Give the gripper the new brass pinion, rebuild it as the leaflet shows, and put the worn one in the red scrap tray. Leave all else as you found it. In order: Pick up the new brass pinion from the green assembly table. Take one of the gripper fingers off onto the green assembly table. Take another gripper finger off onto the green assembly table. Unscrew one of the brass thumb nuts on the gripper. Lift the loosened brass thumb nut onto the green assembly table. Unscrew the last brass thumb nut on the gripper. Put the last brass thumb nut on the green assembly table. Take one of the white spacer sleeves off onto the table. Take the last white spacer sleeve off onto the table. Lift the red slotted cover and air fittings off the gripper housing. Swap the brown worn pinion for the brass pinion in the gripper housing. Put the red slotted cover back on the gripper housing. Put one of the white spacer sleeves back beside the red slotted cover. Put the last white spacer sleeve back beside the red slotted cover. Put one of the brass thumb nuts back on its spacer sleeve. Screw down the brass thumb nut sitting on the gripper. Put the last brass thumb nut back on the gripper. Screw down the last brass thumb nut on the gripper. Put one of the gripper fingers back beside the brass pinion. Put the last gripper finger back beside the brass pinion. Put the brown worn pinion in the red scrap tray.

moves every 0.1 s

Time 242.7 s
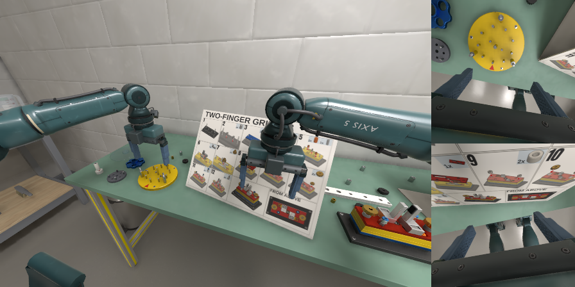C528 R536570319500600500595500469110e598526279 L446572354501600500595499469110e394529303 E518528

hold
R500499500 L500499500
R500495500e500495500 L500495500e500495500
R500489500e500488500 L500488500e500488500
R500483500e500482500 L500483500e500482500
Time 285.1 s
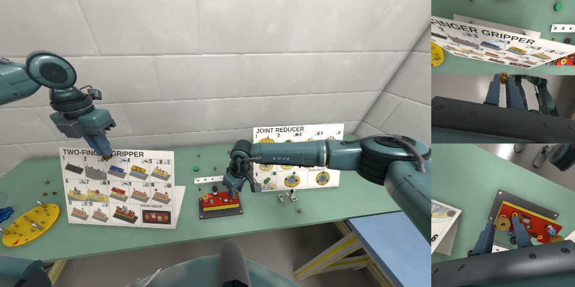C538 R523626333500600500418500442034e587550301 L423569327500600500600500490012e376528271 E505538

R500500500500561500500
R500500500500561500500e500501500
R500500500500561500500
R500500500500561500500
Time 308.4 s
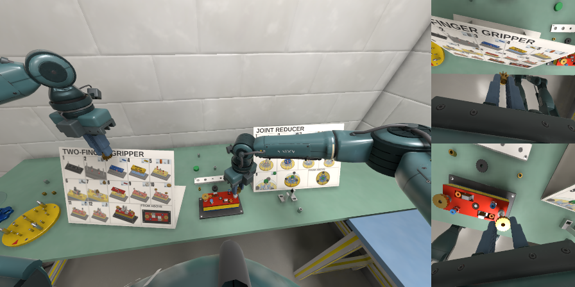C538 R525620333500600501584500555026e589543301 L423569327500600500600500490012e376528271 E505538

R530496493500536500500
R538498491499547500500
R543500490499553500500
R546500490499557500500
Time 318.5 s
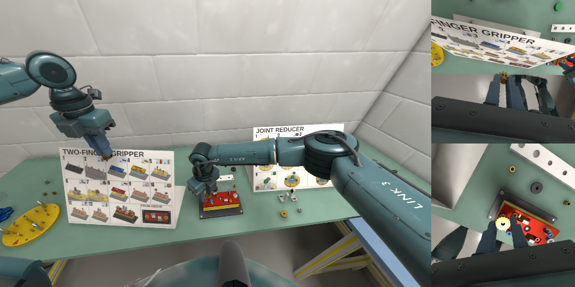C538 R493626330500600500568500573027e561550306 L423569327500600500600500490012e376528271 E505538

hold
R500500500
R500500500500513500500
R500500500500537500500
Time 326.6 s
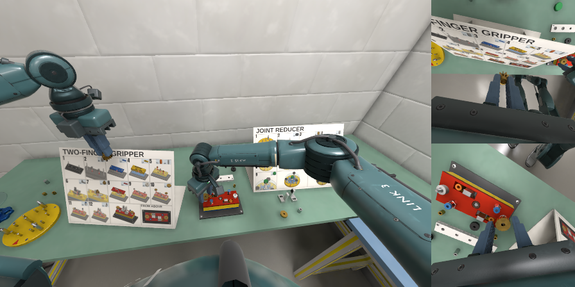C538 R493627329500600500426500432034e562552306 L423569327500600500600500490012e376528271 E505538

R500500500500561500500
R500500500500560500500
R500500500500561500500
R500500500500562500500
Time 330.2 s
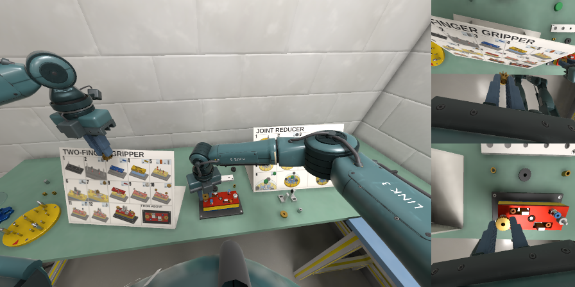C538 R493626330500600500589500546026e561550306 L423569327500600500600500490012e376528271 E505538

R501501500500463500500
R501501500500485500500
hold
hold
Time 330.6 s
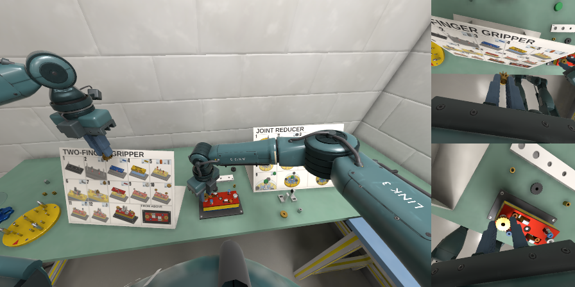C538 R493626330500600500568500573026e561550306 L423569327500600500600500490012e376528271 E505538

R501501500500501500510
R501501500500501500508
R500500500
hold
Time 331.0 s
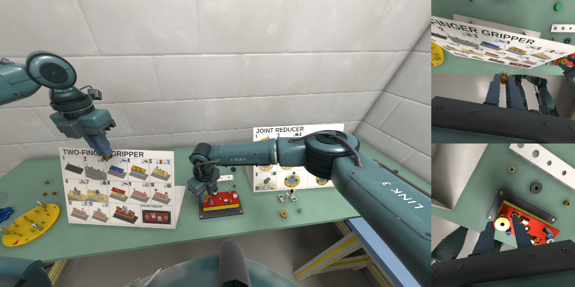C538 R493627330500600500569500573034e561550306 L423569327500600500600500490012e376528271 E505538

R499499500500504500500
R500500500500524500500
R500500500500547500500
R500500500500559500500e500499500
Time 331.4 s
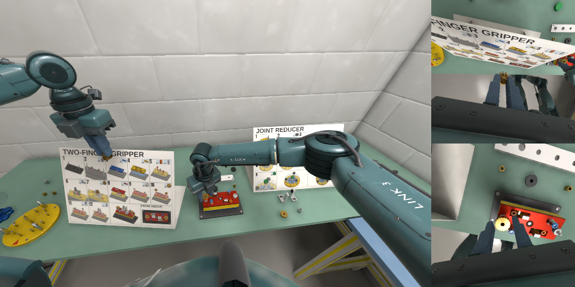C538 R493627330500600500589500546034e561551306 L423569327500600500600500490012e376528271 E505538

R500500500500561500500
R500500500500561500500
R500500500500561500500
R500500500500561500500
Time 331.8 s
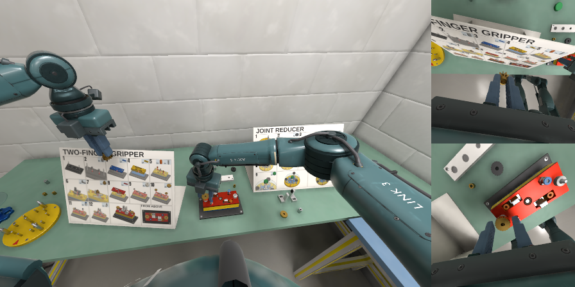C538 R493627330500600500592500461034e561551306 L423569327500600500600500490012e376528271 E505538

R500500500500562500500
R500500500500562501500
R500500500500562501500
R500500500500561500500e500499500
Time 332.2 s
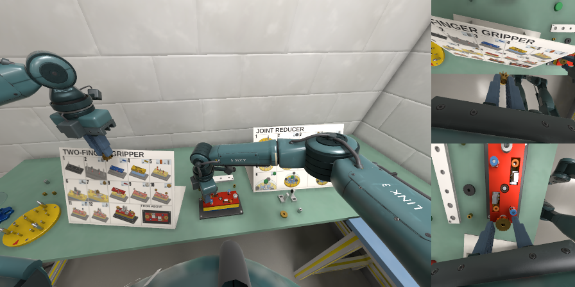C538 R493626330499600500527501404034e562552306 L423569327500600500600500490012e376528271 E505538

R500500500500561500500
R499500500500561500500
R500501499499562500500
R500501500500562500500
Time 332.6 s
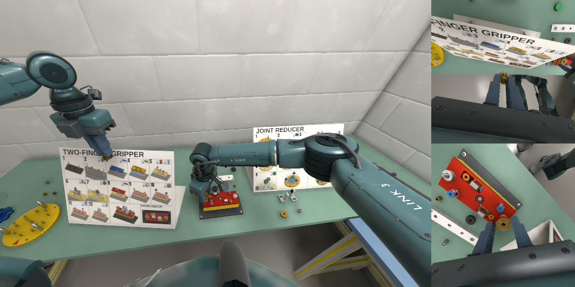C538 R493627329500600500443500418034e562552306 L423569327500600500600500490012e376528271 E505538

R500500500500561500500
R500499500500561500500
R500500500500561500500
R500500500500562500500e500501500
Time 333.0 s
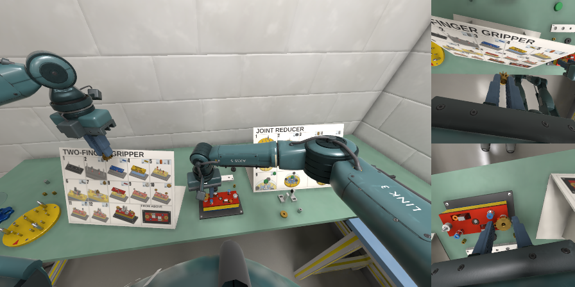C538 R493627330500600500400500492034e562553306 L423569327500600500600500490012e376528271 E505538

R500500500500562500500
R500500500500561500500
R500500500499561500500
R500500500499561500500
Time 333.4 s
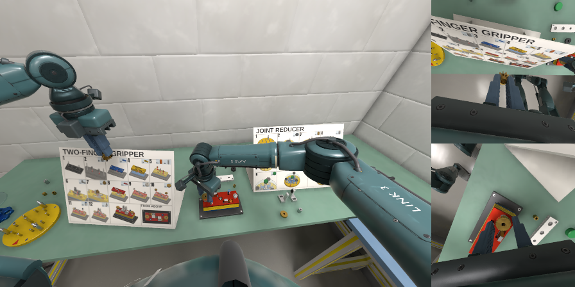C538 R493626330500600500431500572034e562554306 L423569327500600500600500490012e376528271 E505538

R500500500500557500466
R500501500500536500500
R500500500500514500500
hold
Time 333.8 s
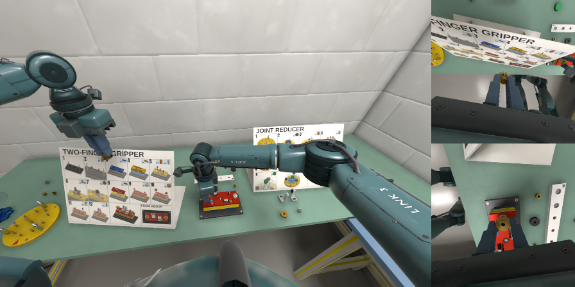C538 R493626330499600500478500598026e562556305 L423569327500600500600500490012e376528271 E505538

R500500500500496500500
R500500500500475500500
R500500500500453500500
R500500500500441500500
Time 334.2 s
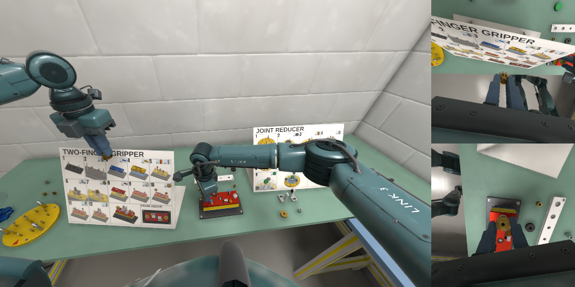C538 R493626330499600500447500585026e562555305 L423569327500600500600500490012e376528271 E505538

R500500500500439500500
R500500500500438500500
R500500500501439500500
R500500500501439500500
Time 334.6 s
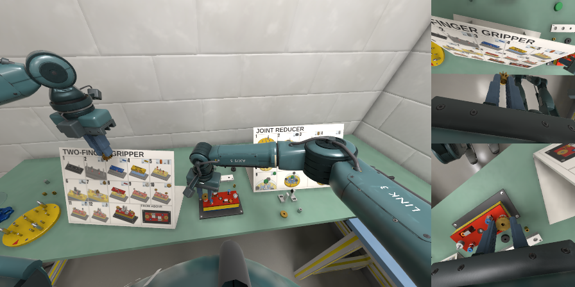C538 R493626330500600500401500513026e562554306 L423569327500600500600500490012e376528271 E505538

R500500500500439500500
R501500500500439500500
R501500500500439500500
R501500500500439500500
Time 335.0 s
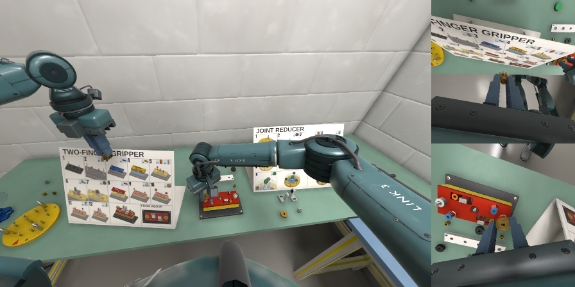C538 R493626330500600500427500432026e562553306 L423569327500600500600500490012e376528271 E505538

R501500500500439500500
R501500500500439500500
R501500500500439500500
R501500500500438500500
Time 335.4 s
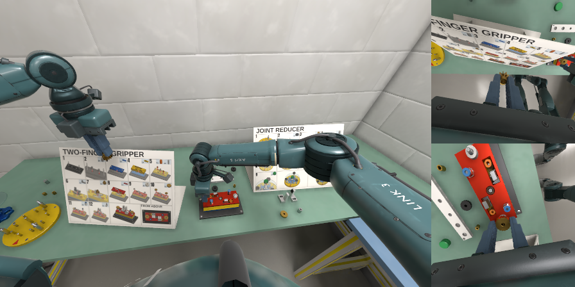C538 R493626330500600500506500400026e562552306 L423569327500600500600500490012e376528271 E505538

R501500500500438500500
R501500500500439500500
R501500500500439500500
R501500500500439500500
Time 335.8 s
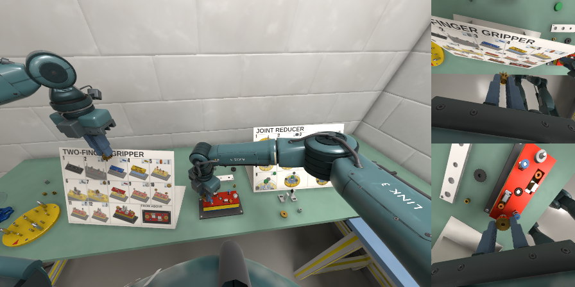C538 R493626330500600500581500442026e561551306 L423569327500600500600500490012e376528271 E505538

R501500500500439500500
R501500500500439500500
R501501500500439501500
R501500500500439501500
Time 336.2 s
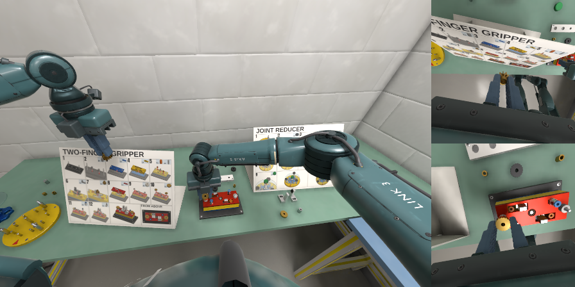C538 R493626330500600500597500526026e561550306 L423569327500600500600500490012e376528271 E505538

R501500500500443500500
R501500500500463500500
R500500500500486500500
hold
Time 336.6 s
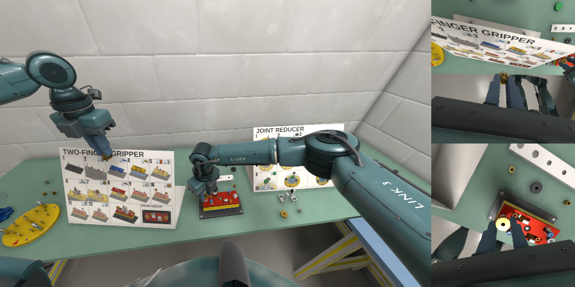C538 R493626330500600500569500572026e561550306 L423569327500600500600500490012e376528271 E505538

hold
R501500500500500500510
R501500500500500500508
hold
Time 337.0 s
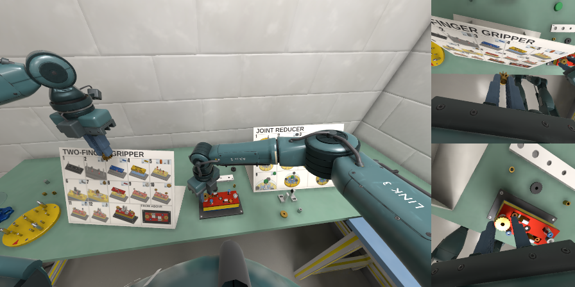C538 R493626330500600500569500573034e561550306 L423569327500600500600500490012e376528271 E505538

hold
R499500500500504500500
R499500500500524500500
R500500500500546500500e500499500
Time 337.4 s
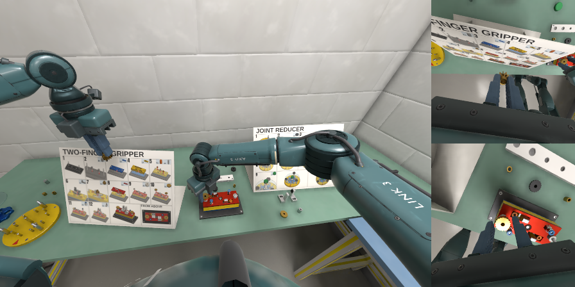C538 R493626330500600500578500562034e561550306 L423569327500600500600500490012e376528271 E505538

R500500500500558500500
R500500500500561500500
R500501500500561500500
R500500500500562500500
